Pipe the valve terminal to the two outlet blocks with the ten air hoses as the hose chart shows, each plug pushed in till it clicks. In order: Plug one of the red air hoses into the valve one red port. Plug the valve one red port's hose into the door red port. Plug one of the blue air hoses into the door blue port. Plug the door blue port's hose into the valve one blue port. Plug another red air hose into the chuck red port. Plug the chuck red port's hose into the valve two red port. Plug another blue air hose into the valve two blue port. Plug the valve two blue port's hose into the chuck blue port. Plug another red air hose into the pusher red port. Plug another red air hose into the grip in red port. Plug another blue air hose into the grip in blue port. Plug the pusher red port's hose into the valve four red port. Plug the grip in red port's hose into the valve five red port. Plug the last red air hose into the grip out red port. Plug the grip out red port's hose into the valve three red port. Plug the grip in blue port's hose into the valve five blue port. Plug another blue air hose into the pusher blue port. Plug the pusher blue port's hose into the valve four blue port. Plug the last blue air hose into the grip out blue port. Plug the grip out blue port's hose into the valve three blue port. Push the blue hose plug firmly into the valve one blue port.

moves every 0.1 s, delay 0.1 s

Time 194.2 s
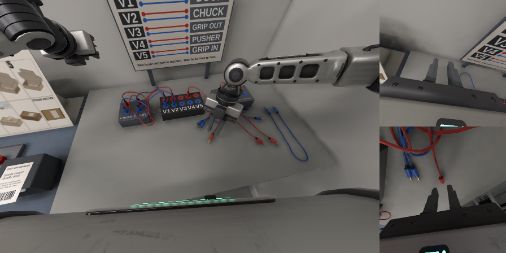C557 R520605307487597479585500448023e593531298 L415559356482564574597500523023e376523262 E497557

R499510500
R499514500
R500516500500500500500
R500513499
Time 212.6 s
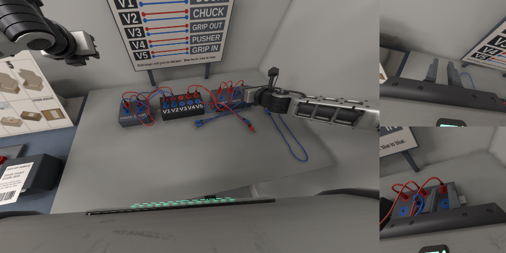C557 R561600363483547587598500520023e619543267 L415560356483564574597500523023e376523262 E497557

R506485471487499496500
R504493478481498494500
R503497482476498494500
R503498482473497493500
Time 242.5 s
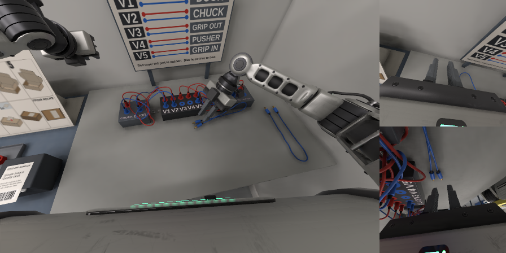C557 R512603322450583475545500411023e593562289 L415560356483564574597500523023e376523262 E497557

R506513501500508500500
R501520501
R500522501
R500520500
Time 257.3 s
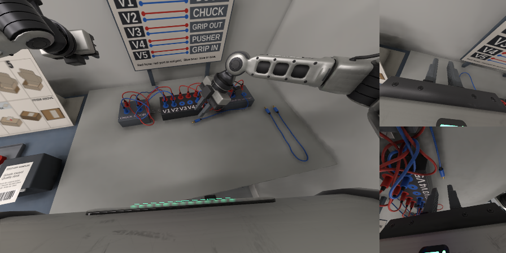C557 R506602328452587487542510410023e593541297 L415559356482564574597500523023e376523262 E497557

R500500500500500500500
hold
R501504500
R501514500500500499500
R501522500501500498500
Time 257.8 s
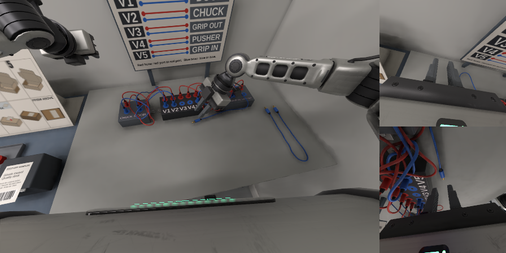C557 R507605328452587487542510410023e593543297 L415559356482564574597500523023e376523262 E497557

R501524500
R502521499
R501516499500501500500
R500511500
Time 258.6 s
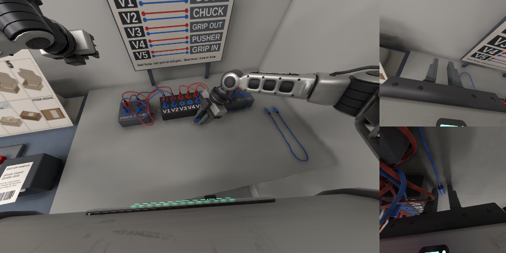C557 R507616327453587488542510410023e591548296 L415559356482564574597500523023e376523262 E497557

hold
R500500500500500500477
hold
hold
hold
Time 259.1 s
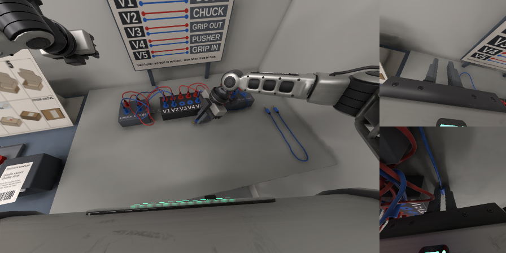C557 R507616327453587488542510410012e591548296 L415559356482564574597500523023e376523262 E497557

R500496500
R500485500500499499500
R500474500501495497500e498483506
R501467500502487493500e493477510
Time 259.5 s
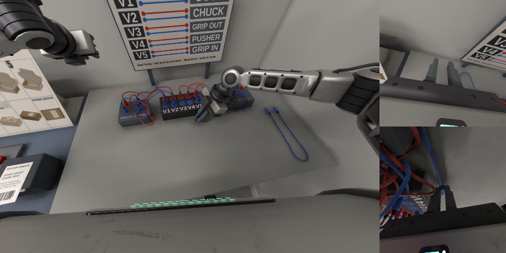C557 R507608328457589487547510412012e591544298 L415560356482564575597500523023e376523262 E497557

R501465500504481489500e486476513
R501468501507480486500e480473515
R499474503511481484500
R496479505513483483500
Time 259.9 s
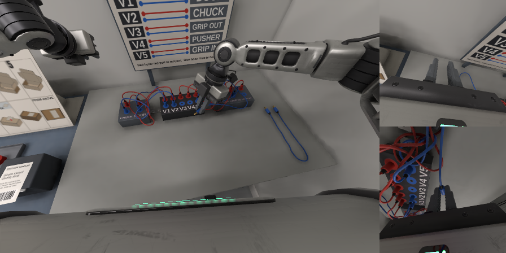C557 R507595328481598490572507431012e584533303 L415560356482564574597500523023e376523262 E497557

R493482507515484484500
R491485509517485485500
R491487510519487485500
R491487510520488486500
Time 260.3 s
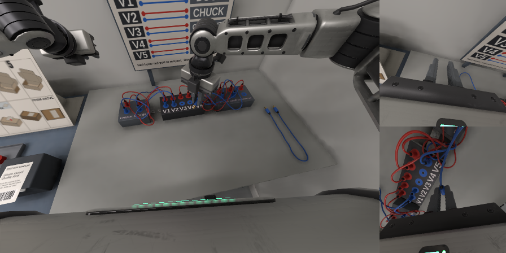C557 R503588332504599515587504450012e572523308 L415559356482564574597500523023e376523262 E497557

R490488510521488487500
R490488511522488488500
R490491512523488490500
R493499514523489491500e480491501
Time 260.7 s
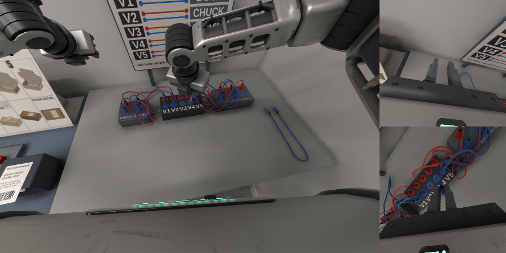C557 R499584338515586549595502468012e561517309 L415559356482564574597500523023e376523262 E497557

R497506515524490491500e482496501
R499509516524490492500e483501501
R499511514524490494500
R499512512524490495500
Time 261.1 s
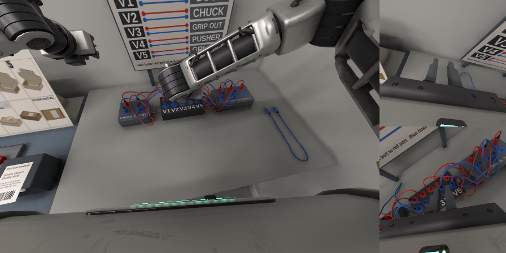C557 R499587344514564575598500481012e553517309 L415560356482564574597500523023e376523262 E497557

R499515509521492496500
R499519505512496498500
R500519503504498499500
R501513502
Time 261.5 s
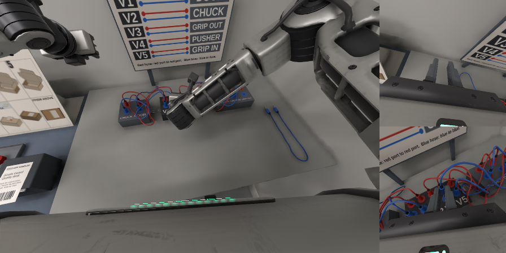C557 R498595346510547588599500489012e548524310 L415560356482564574597500523023e376523262 E497557

R501506501
hold
hold
hold
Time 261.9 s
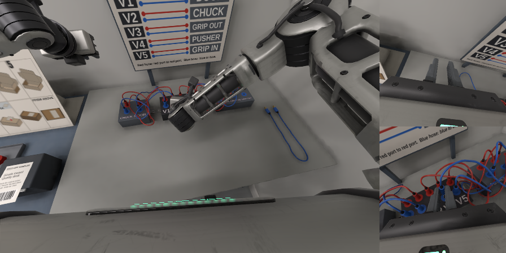C557 R499596347510548587599499489012e548525310 L415560356482564574597500523023e376523262 E497557

hold
R500502500501500500500
R499504500503500500500
R499506499503500499500
R500506499502500499500
R500505500
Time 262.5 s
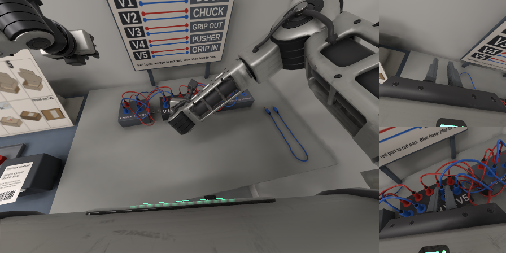C557 R498599346510544589599499489012e546528310 L415560356482564574597500523023e376523262 E497557

R500505500
R500506500
R500506500e503509500
R500507499
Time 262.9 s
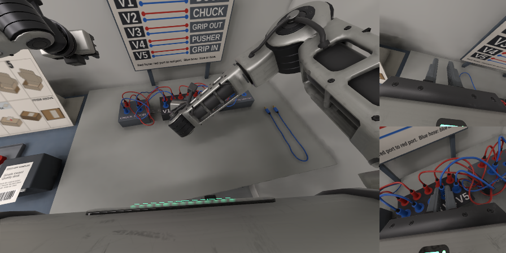C557 R498600347510544589599499489012e546530310 L415560356482564574597500523023e376523262 E497557

R500507499
R500507499
R500509499e503508500
R500510499e504509500
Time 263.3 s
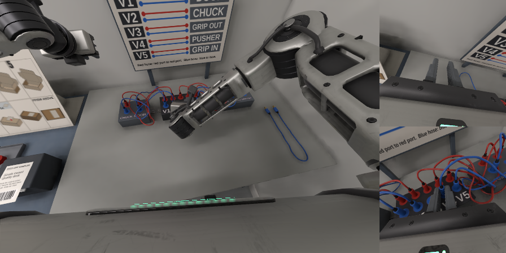C557 R498602347511543590599499489012e546533310 L415559356482564575597500523023e376523262 E497557

R500511499e501510499
R500510499e501509499
R500513499
R500501500499500500500 L500501501
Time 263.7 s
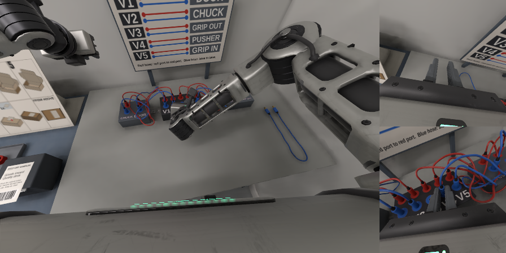C557 R498603347511541590599499488012e547535310 L415560356482564575597500523023e376523262 E497557

R500500500497500500500
hold
hold
hold
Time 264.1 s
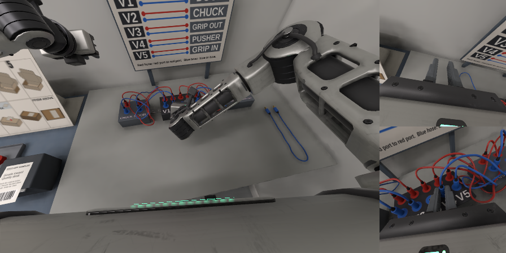C557 R498603347511543590599499488012e547534310 L415559356483564574597500523023e376523262 E497557

hold
R500499499499500500500
R499498499
hold
hold
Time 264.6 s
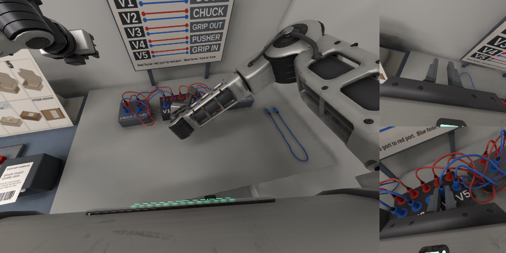C557 R498603347511544589599499488012e547534310 L415559356482564574597500523023e376523262 E497557

R500500500
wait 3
R500500500500500500515
R500500500500500500511
hold
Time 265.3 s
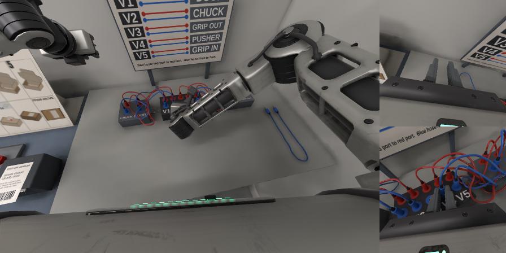C557 R498603347511544589599499488027e548534310 L415559356482564574597500523023e376523262 E497557

hold
R499496495
R498488483
R497480471499501500500
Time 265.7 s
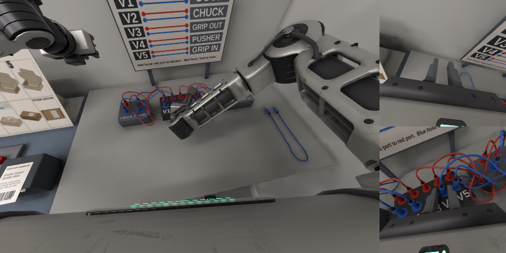C557 R498602345511544589599499488023e547533310 L415559356482564574597500523023e376523262 E497557

R498475463496503501500
R502471460493508502500
R509465462487515503500e499477500 Le500501500
R516463469483519504500e503461499
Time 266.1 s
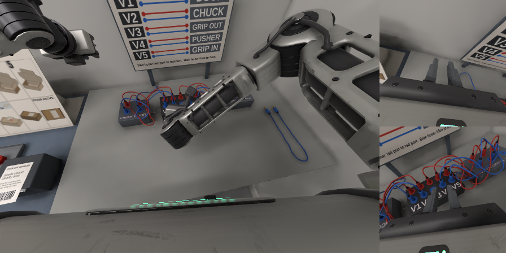C557 R499588327520554582597500477023e547527310 L415559356483564574597500523023e376523262 E497557

R524464480482522505500e515453497
R530466489482523507500e527453493
R532469495483523509500e535453489
R533472499484524511500e539457484
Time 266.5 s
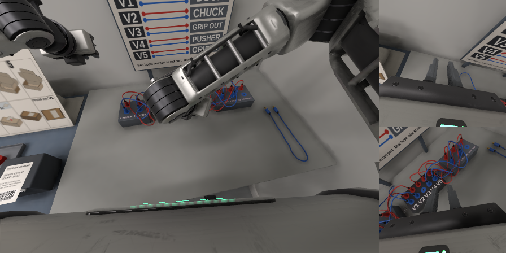C557 R509574321534573559587500451023e557506307 L415559356483564574597500523023e376523262 E497557

R532474501485525512500e543472484
R532477502486524512500e546490486
R533481504488524513500e548499486
R535485504490524514500
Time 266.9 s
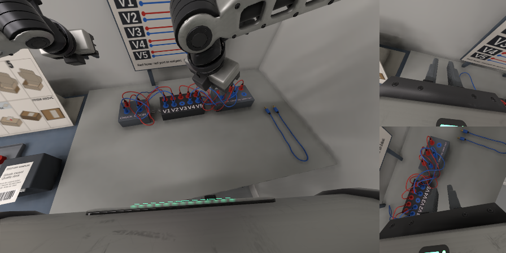C557 R524563321535589528564499423023e577499300 L415559356483564574597500523023e376523262 E497557

R536488505491524514500
R536491507493525514500
R535495509495525514500
R535497509496525514500
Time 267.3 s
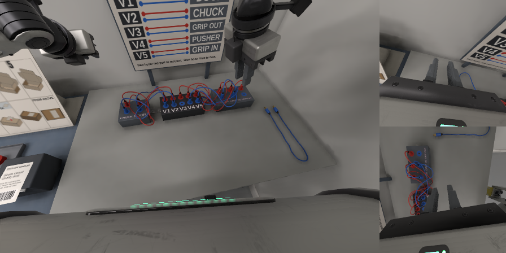C557 R541559324518598504526500403023e597504291 L415559356483564574597500523023e376523262 E497557

R536498509498526514500
R537499510500526513500e532512472
R536501510501526513500
R537502512502526512500
